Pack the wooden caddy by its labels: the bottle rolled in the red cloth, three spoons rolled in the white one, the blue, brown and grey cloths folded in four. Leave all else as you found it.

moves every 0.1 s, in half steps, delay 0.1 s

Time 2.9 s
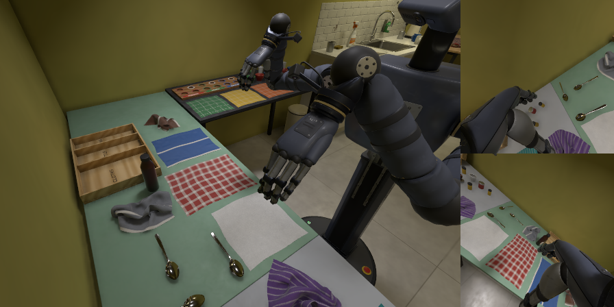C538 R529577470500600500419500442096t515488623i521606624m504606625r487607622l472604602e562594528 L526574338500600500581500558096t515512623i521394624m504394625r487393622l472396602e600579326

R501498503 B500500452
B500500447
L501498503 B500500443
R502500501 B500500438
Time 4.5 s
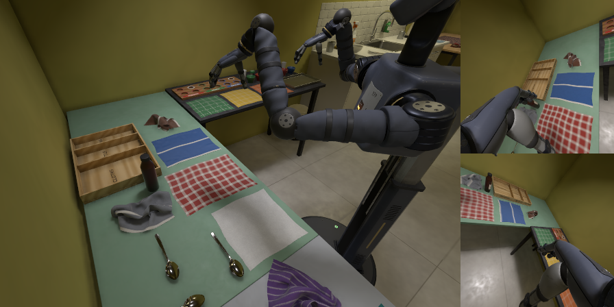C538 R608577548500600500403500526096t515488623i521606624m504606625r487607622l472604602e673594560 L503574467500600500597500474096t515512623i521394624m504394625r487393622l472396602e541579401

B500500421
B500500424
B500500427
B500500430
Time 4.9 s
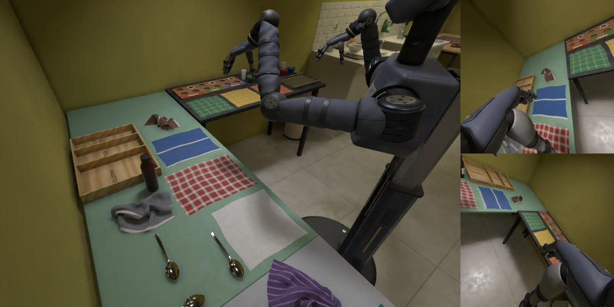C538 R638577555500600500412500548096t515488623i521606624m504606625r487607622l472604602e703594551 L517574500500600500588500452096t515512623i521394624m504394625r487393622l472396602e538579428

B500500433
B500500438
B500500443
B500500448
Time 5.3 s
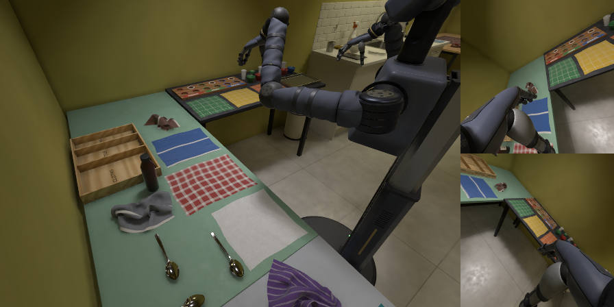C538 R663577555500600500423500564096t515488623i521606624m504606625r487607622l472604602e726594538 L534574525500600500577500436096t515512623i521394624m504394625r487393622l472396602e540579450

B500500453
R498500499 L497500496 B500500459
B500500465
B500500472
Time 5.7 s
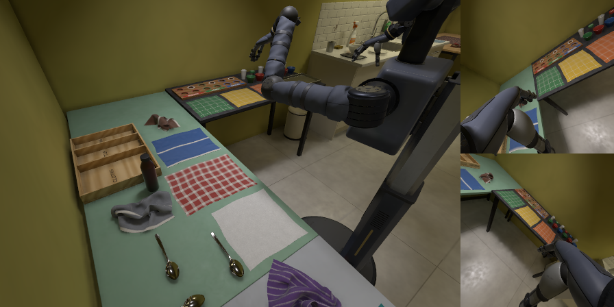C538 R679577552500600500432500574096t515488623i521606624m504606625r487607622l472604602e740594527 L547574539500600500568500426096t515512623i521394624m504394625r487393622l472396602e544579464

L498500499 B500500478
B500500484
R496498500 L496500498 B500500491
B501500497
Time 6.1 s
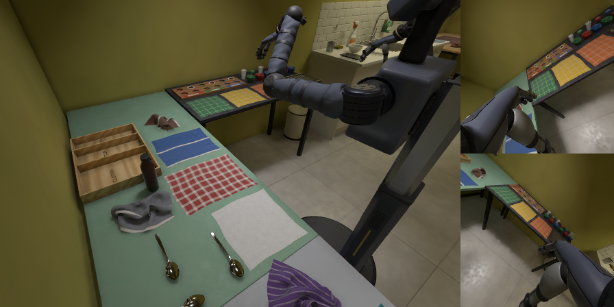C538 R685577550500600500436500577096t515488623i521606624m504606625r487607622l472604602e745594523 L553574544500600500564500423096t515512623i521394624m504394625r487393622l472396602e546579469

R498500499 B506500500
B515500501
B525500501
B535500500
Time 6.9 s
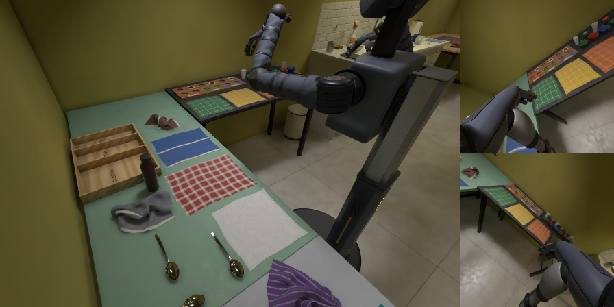C538 R668577571500600500436500577096t515488623i521606624m504606625r487607622l472604602e728594544 L535574565500600500564500423096t515512623i521394624m504394625r487393622l472396602e528579490

B564500500
B566500500
B568500500
B567500500
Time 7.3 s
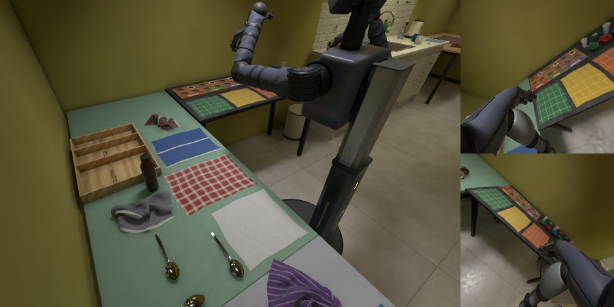C538 R649577594500600500436500577096t515488623i521606624m504606625r487607622l472604602e709594566 L516574588500600500564500423096t515512623i521394624m504394625r487393622l472396602e510579513

B565500500
B562500500
B557500500
B551500500
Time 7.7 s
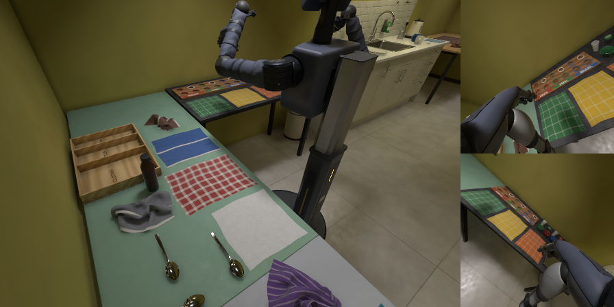C538 R629577618500600500436500577096t515488623i521606624m504606625r487607622l472604602e691594588 L497574611500600500564500423096t515512623i521394624m504394625r487393622l472396602e492579534

B544500500
B535500500
B526500500
B517500500
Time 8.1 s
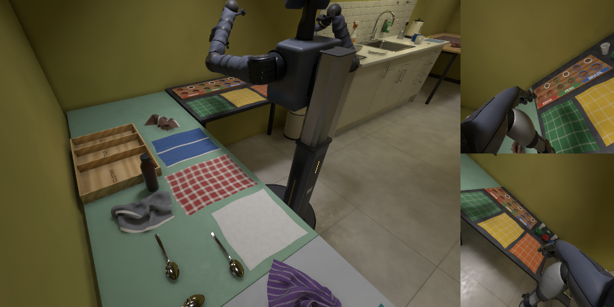C538 R620577628500600500436500577096t515488623i521606624m504606625r487607622l472604602e681594600 L488575622500600500564500423096t515512623i521394624m504394625r487393622l472396602e482579546

B508500501
B502500503
B500500508
B499500516
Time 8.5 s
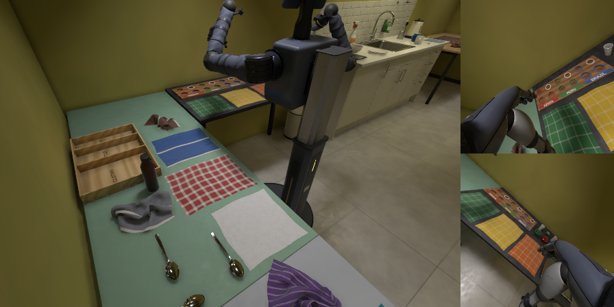C538 R619577630500600500435500576096t515488623i521606624m504606625r487607622l472604602e679594603 L486574622500600500565500424096t515512623i521394624m504394625r487393622l472396602e480579547

B499500524
R495500502 L496502500 B500500530
B500500536
B500500542
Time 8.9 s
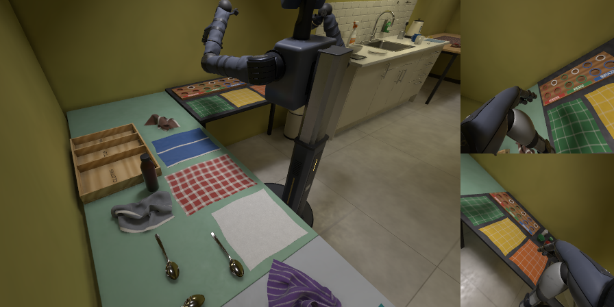C538 R607577632500600500429500570096t515488623i521606624m504606625r487607622l472604602e670594611 L476574613500600500571500430096t515512623i521394624m504394625r487393622l472396602e477579537

R499498497 B500500549
L499500497 B500500554
L497500496 B500500559
R498500499 B500500564
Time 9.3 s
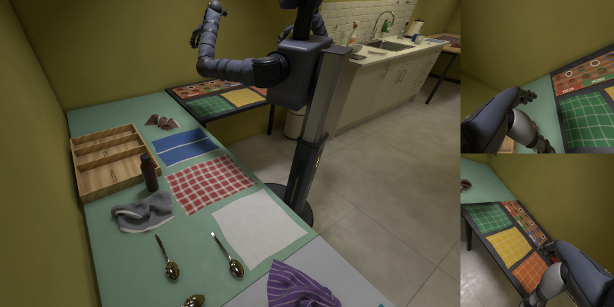C538 R586577634500600500418500558096t515488623i521606624m504606625r487607622l472604602e652594623 L460574593500600500582500442096t515512623i521394624m504394625r487393622l472396602e473579519

B500500568
B500500572
B500500575
B500500578
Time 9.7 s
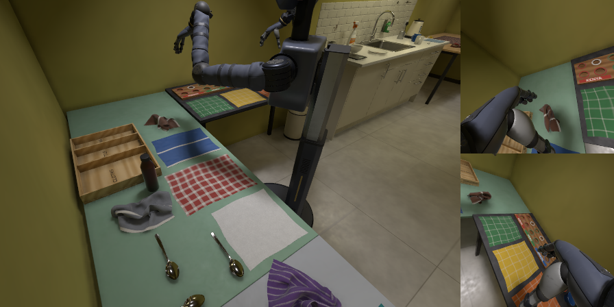C538 R554577631500600500407500536096t515488623i521606624m504606625r487607622l472604602e624594635 L442574559500600500593500464096t515512623i521394624m504394625r487393622l472396602e473579494

B500500580
B500500582
B500500583
B500500583
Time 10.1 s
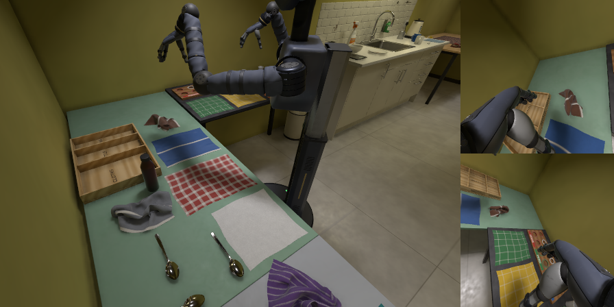C538 R527577621500600500401500514096t515488623i521606624m504606625r487607622l472604602e591594641 L434574526500600500599500486096t515512623i521394624m504394625r487393622l472396602e479579467

B500500582
L501500498 B500500581
B500500580
B500500578
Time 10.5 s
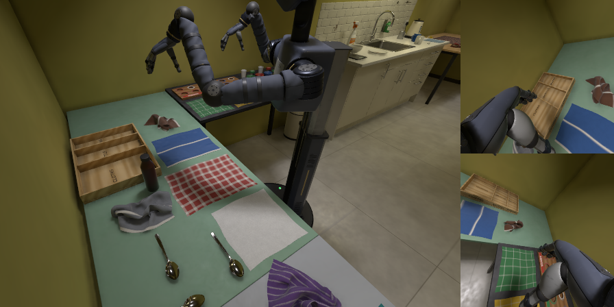C538 R500577603500600500401500489096t515488623i521606624m504606625r487607622l472604602e557594638 L433574488500600500599500511096t515512623i521394624m504394625r487393622l472396602e492579441

B500500576
B500500572
B500500568
B500500564
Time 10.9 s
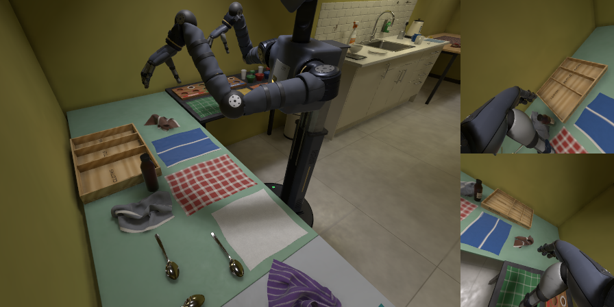C538 R479577579500600500406500465096t515488623i521606624m504606625r487607622l472604602e528594628 L442574451500600500594500535096t515512623i521394624m504394625r487393622l472396602e509579422

B500500559
B500500553
L499498502 B500500548
B500500542
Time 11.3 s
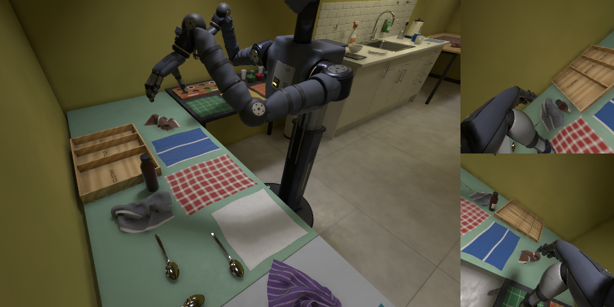C538 R469577563500600500412500452096t515488623i521606624m504606625r487607622l472604602e508594617 L451574431500600500588500548096t515512623i521394624m504394625r487393622l472396602e524579411

B500500536
L501500503 B500500529
B500500522
R501500503 B500500515
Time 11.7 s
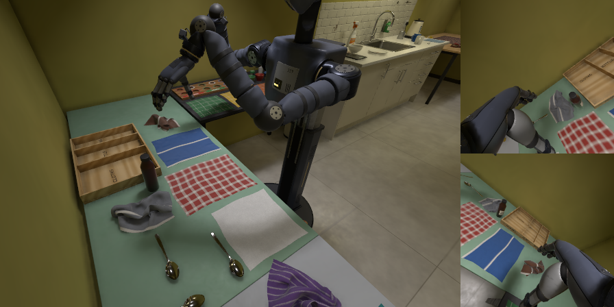C538 R464577551500600500418500443096t515488623i521606624m504606625r487607622l472604602e498594609 L459574418500600500582500557096t515512623i521394624m504394625r487393622l472396602e533579406

L498500504 B500500508
R501500503
hold
hold
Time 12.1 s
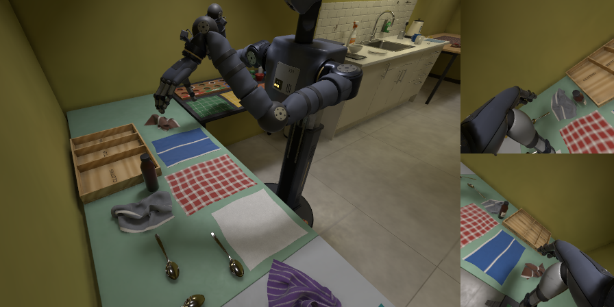C538 R464577550500600500418500442096t515488623i521606624m504606625r487607622l472604602e497594608 L460574418500600500582500557096t515512623i521394624m504394625r487393622l472396602e534579405

hold
hold
R494510486494504499500t500504501i500495501m500495500r500495500l500497502e509502505 L512508495500502500500t500493501i500507501m500507500r500508500l500505503e513502484
R485520472489508499500e518504509 L525516491500504500500t500489501i500512501m500512500r500512500l500509505e526508464
R478530457483514498500t500504501i500494501m500495500r500495500l500497502e517510507 L541526483500506500500t500488501i500514501m500512500r500512500l500509504e540512449
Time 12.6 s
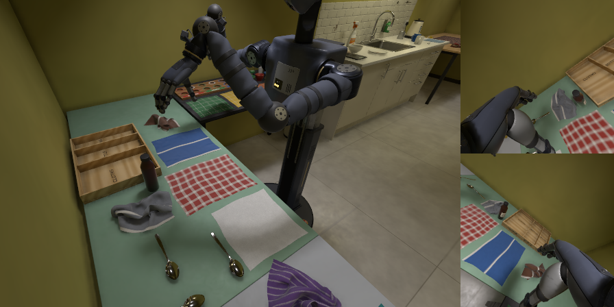C538 R462579547501600496416498445096t515491624i521601625m504602625r488602622l472602604e499594609 L462576417500600500583500556089t515505624i521402626m504400625r488401622l472400605e537580401

R472540442477518497500t500505501i500498500m500499500r500496500l500497502e515516501 L552532478500508500500t500488500i500511500m500512500r500512500l501510504e555514438
R468544436475518496500t500514502i500494501m500497500 L556536475500510500500t500488500i500511500m500512500r500512500l501508503e563514436
R469544434474518498500t500505501i500498500m500498500 L555536477503510499500t500488500i500511500m500512500r500512500l500510502e566506438
R470546437474520498500t500511501i500494501m500496500e506524492 L554536479501510498500t500494500i500506500r500507500l500506501e569500441
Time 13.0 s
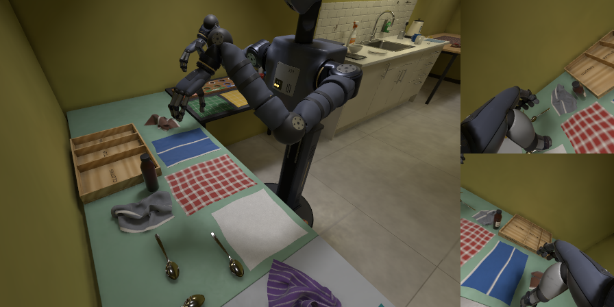C538 R457587535502598481410493456083t515500626i521596626m504600625r488599622l472598606e501597609 L473583413499600499586501551063t515492624i521415626m504414625r488414622l473411609e550582388

R472546438474520498500t500494498i500502499m500499500e503524490 L554534479500508500500t500489500i500504500m500502500r500505500l500506500e573496446
R473544436474518498500 L555536477501508498500t500499500i500503500m500503500r500503500l500501500e572498452
R473544436474518498500t500492499i500504499 L555536477501510498500t500497500i500504500m500504500r500503500l500503500e570512462
R471544435474520498500 L555536477503510499500t500490498i500507499m500504499l500503500
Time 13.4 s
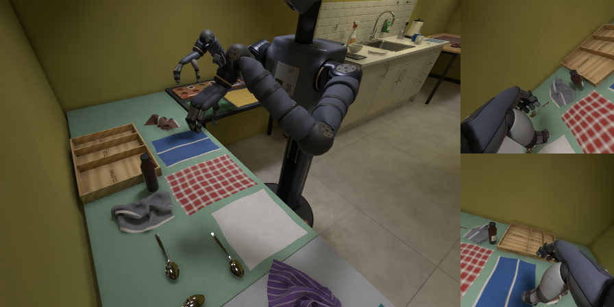C538 R450597520501593462405489471085t515497624i521597625m504598625r488599622l472598606e501600608 L485591408500600499589500545049t515485625i521421626m504420625r488421622l473417610e566583377

R473546436474520498500 L555536477503510499500t502475495i500513498m500507499
R473546434474520498500 L553534476500508500500t500501500i500499500m500501500r500501500
R473546434474520498500 L554536479500508500500
R473546436474520498500e478538464 L554536479500510500500
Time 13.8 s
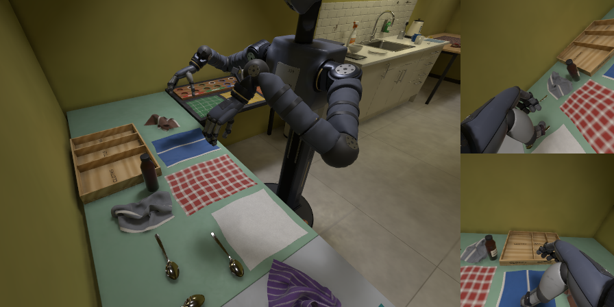C538 R443609503496583444401488489088t515495625i521598625m504598625r488599622l472598606e496600605 L498600402499600500593501538038t515478624i521426625m504424625r488422622l473420610e581589372

R475546435474518498500e485570447 L555536477500510500500
R476546433477516497500e491584435 L555536477501508498500
R477546432481514497500e496584426 L554536479501508498500
R475544431483514498500 L554536479500510500500e583510501
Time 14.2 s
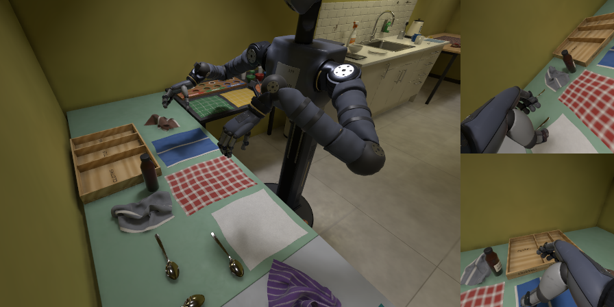C538 R438617490491573432401489502088t515495625i521598625m504598625r488599622l472598606e494616592 L509607398500600500595500532044t515483624i521423625m504424625r488423622l473420610e600591370

R478544430483514498500 L555536477500510500500
R480546431483512498500 L555536477500508500500
R480546431483512498500 L554536479500508500500
R479546433483514498500 L554536479500510500500
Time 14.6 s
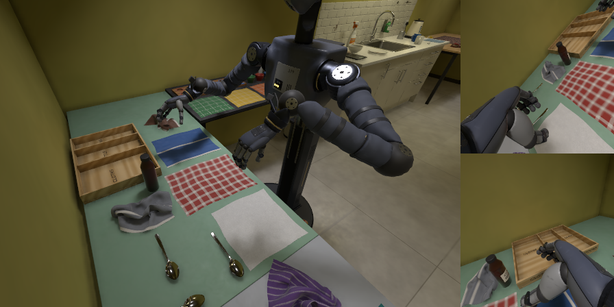C538 R433627475486564425401493512088t515495625i521598625m504598625r488599622l472598606e497632574 L521615393500600500597500525045t515483624i521423625m504424625r488423622l473420610e619590372

R482546432483514498500 L554534479500510500500
R482546432485514499500 L555536477501508498500
R482546432485512499500 L554536479503508499500
R485542438485512499500e525524430 L549532480502508501500
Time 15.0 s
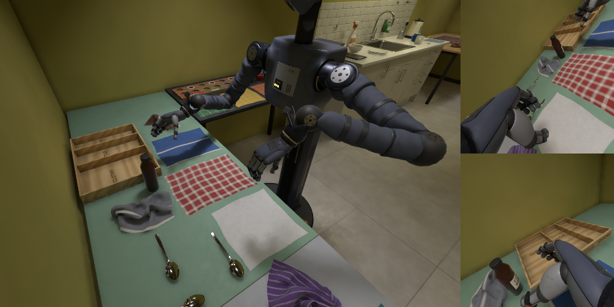C538 R429637459479555419403496523088t515495625i521598625m504598625r488599622l472598606e503641555 L533623388500600500598500518045t515483624i521423625m504424625r488423622l473420610e637580375

R487536448488512498500 L541526483500508500500
R489528460489508499500 L532520487
R492518473494506499500 L523514491500502500500
R495508488 L511506497
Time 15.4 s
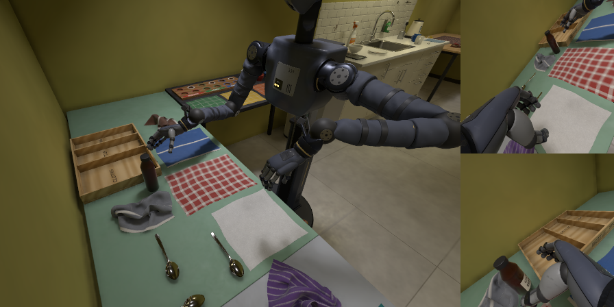C538 R426644447474548416405500530088t515495625i521598625m504598625r488599622l472598606e507644544 L542629384500600500599500514045t515483624i521423625m504424625r488423622l473420610e645570378

L503502499
R499500502498500499500
hold
hold
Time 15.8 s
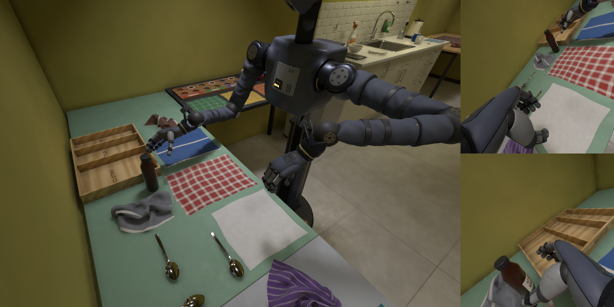C538 R425645447474547416405501530088t515495625i521598625m504598625r488599622l472598606e507644543 L542629384500600500599500513045t515483624i521423625m504424625r488423622l473420610e645570379

R497508489
R492514476
R489522460e490496468
R486528450501500503500e475488469
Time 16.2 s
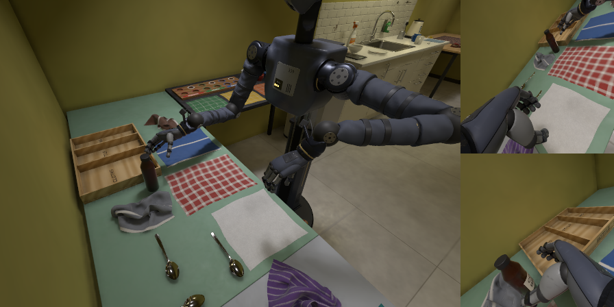C538 R424647443474547416405501530088t515495625i521598625m504598625r488599622l472598606e506644539 L542629384500600500599500513045t515483624i521423625m504424625r488423622l473420610e645570379

R483530446e464482470
R484528449e461478471
R486526454e468480470
R486522461e482486466
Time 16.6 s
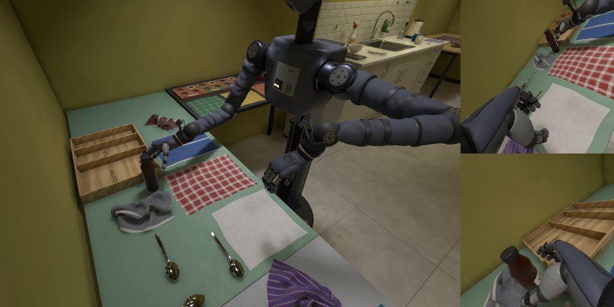C538 R420654431473547416405499530088t515495625i521598625m504598625r488599622l472598606e498639532 L542629384500600500599500513045t515483624i521423625m504424625r488423622l473420610e645570379

R491518470
R495512479
R497504489
hold
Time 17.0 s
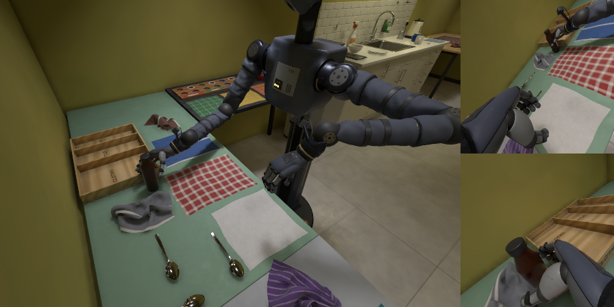C538 R419657426473547416405499530088t515495625i521598625m504598625r488599622l472598606e498638527 L542629384500600500599500513045t515483624i521423625m504424625r488423622l473420610e645570379

hold
hold
Rt500507500i500490500m500492500r500492500l500492503
Rt500511500i500487500m500488500r500488500l500489503
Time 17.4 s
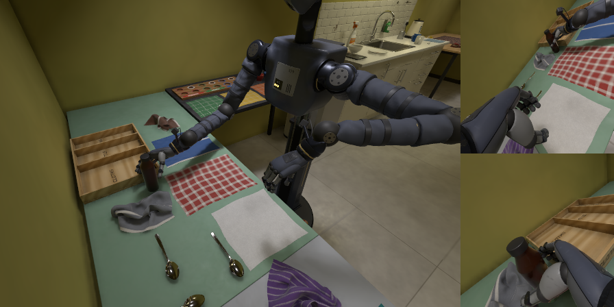C538 R419657426473547416405499530084t515497625i521596625m504596625r488597622l472595607e498638527 L542629384500600500599500513045t515483624i521423625m504424625r488423622l473420610e645570379

Rt500510500i500487500m500488500r500488500l500488502
Rt500509499i500487500m500488500r500488500l500490500
Rt500510499i500487500m500488500r500488500
Rt500510500i500488500m500488500r500488500l500491499
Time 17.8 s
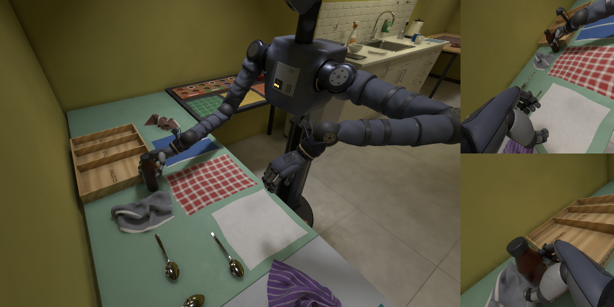C538 R419657426473547416405499530050t515512624i521576625m504578625r488578622l473578609e498638527 L542629384500600500599500513045t515483624i521423625m504424625r488423622l473420610e645570379

Rt500511500i500501500m500490500r500490500l500496500
Rt500507500i500497500m500499500r500495500l500496500
Rt501524496i500489498m500497498r500497499l500499500
Rt502538490i499480496m500492497r500495499
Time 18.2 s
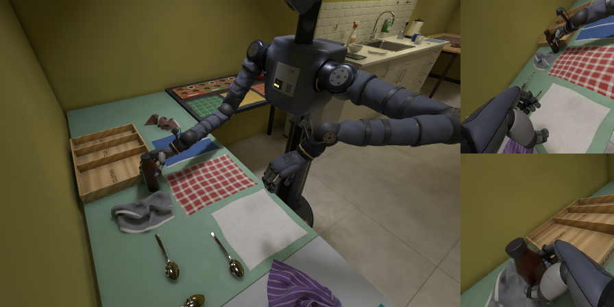C538 R419657426473547416405499530048t516513625i521575626m504577626r487574622l473574609e498638527 L542629384500600500599500513045t515483624i521423625m504424625r488423622l473420610e645570379

Rt503541488i499480495m500489497r501494498
Rt502542486i499476493m501486496l500498500
Rl500497500
hold
Rt502541487
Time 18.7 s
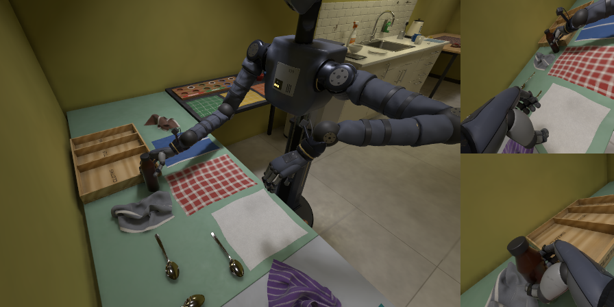C538 R419657426473547416405499530045t516515624i521575625m504576625r488575622l472571609e498638527 L542629384500600500599500513045t515483624i521423625m504424625r488423622l473420610e645570379

hold
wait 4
R502482501
R502464501t501541486r500494499
R503446504e479490514
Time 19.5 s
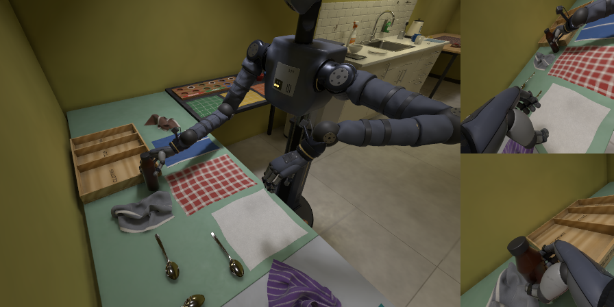C538 R419653426473547416405500530045t516515624i521575625m504576625r487575622l472571609e497638527 L542629384500600500599500513045t515483624i521423625m504424625r488423622l473420610e645570379

R508442506502498501500e472486519
R512452506511494501500e473484517
R515470506520492501500e473484513
R522478505525490504500
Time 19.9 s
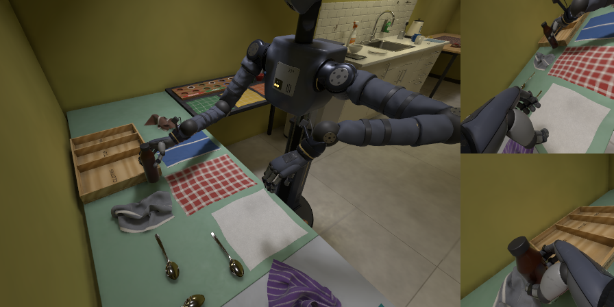C538 R422643427476555420404495526045t516516624i521575625m504577625r487575622l472571609e491635531 L542629384500600500599500513045t515483624i521423625m504424625r488423622l473420610e645570379

R529480504525488504500
R536482505526488502500
R540482505526488502500
R542484506525488504500
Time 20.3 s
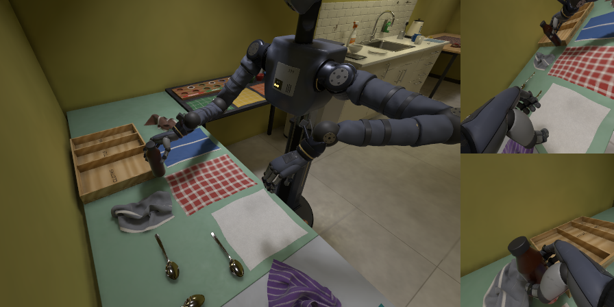C538 R429640429481568429402490517045t516516624i521575625m504577625r487575622l472571609e487632533 L542629384500600500599500513045t515483624i521423625m504424625r488423622l473420610e645570379

R545488505525490504500
R547488504524490501500
R547488504524488501500t500541487e487488495
R545492505525488504500e487486495
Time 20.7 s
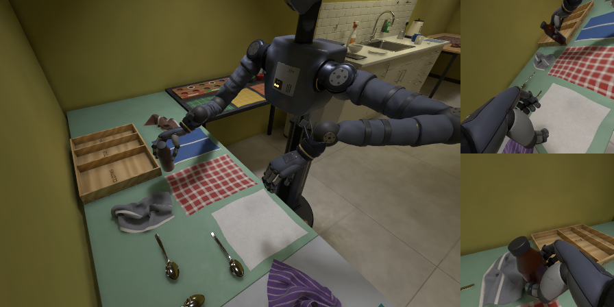C538 R441638430484581444401485505045t515516624i521575625m504577625r487575622l472571609e485631532 L542629384500600500599500513045t515483624i521423625m504424625r488423622l473420610e645570379

R543494504525490504500e489488490
R539494502525490504500
R538496504526488502500
R537500503526488502500
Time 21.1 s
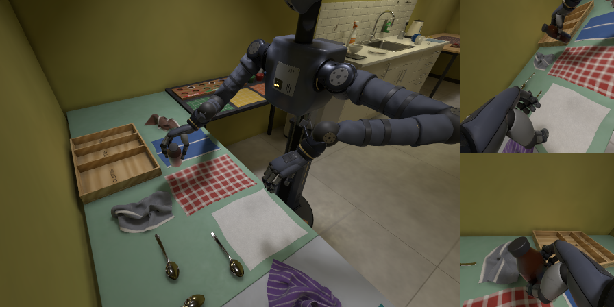C538 R448638432486589457402482495045t515516624i521574625m504577625r487575622l472571609e483628530 L542629384500600500599500513045t515483624i521423625m504424625r488423622l473420610e645570379

R535502502526490502500
R534504504526490502500
R534504504525488504500
R535508502525488504500
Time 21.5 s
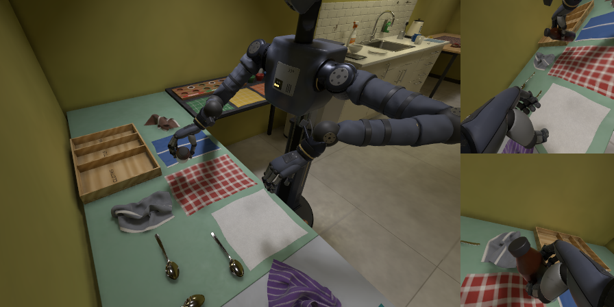C538 R456639433486596474403481483045t515516624i521574625m504577625r487575622l472571609e483627526 L542629384500600500599500513045t515483624i521423625m504424625r488423622l473420610e645570379

R535510502524490501500
R535512502524490501500
R534514504526490502500
R534516504525490504500e495490479
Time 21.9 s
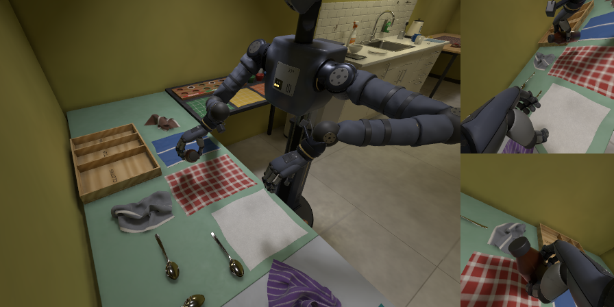C538 R465643435485599494406484471045t515516624i521574625m504577625r487575622l472571609e483626521 L542629384500600500599500513045t515483624i521423625m504424625r488423622l473420610e645570379

R532518503525488504500e491484479
R532520503526488502500e495486479
R532520503526490502500e503492477
R532524503525490504500t502541487i500477494r501493499e508496477
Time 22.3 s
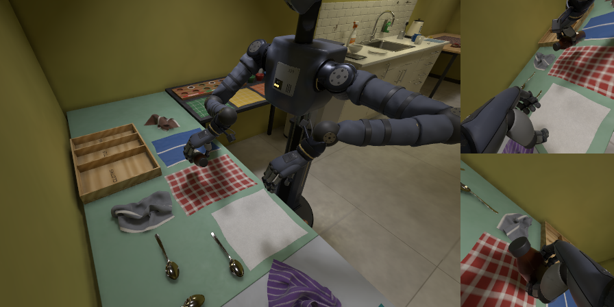C538 R472648436482598512409488461045t515516624i521574625m504577625r487575622l472571609e482623517 L542629384500600500599500513045t515483624i521423625m504424625r488423622l473420610e645570379

R532526503525490504500
R532526503526490502500
R531528505524490501500
R531536505521490502500
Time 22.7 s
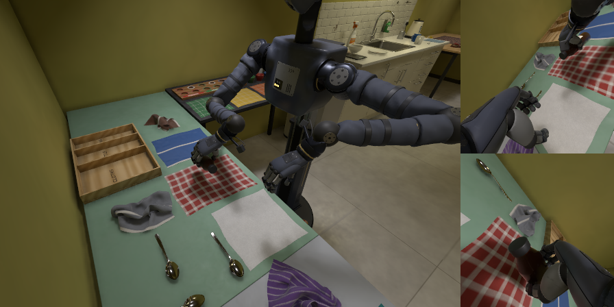C538 R478653437479594527412494453045t515516624i522574625m505577625r487576622l472571609e485623512 L542629384500600500599500513045t515483624i521423625m504424625r488423622l473420610e645570379

R530544507519492503500
R527550505515494501500
R522550505513494500500
R518540505511496501500
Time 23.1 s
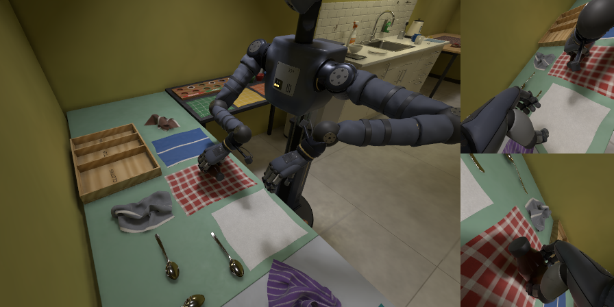C538 R484664439476590537415499448045t515516624i522574625m505577625r487576622l472571609e489626510 L542629384500600500599500513045t515483624i521423625m504424625r488423622l473420610e645570379

R512528502506496501500
R506514501t503541487i498477494
R502502501
hold
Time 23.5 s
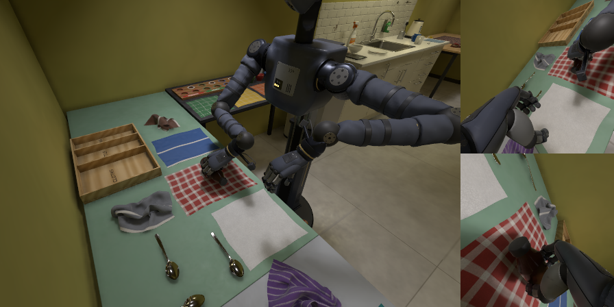C538 R485668439475588540416500446045t516516624i521575625m504577625r487575622l472571609e491627510 L542629384500600500599500513045t515483624i521423625m504424625r488423622l473420610e645570379

hold
hold
R500502500
R500504500
R500506500
